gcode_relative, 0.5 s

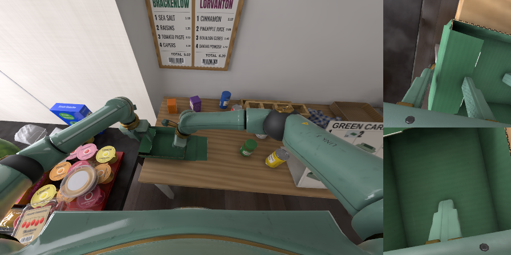R 430 85 16, 3 37 -93, 100 -6 1, 0. L 437 224 58, 0 -13 -99, -6 -99 13, 49. Base. Head 0 54. Camera 121 0 590, 58 0 -81, 0 -100 0

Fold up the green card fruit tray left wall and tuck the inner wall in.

T1 G91 G1 X0.0 Y0.0 Z0.0 A0.0 B0.0 C0.0 S0.1
T2 G91 G1 X0.1 Y-0.2 Z0.5 A-0.2 B0.4 C0.0 S33.6
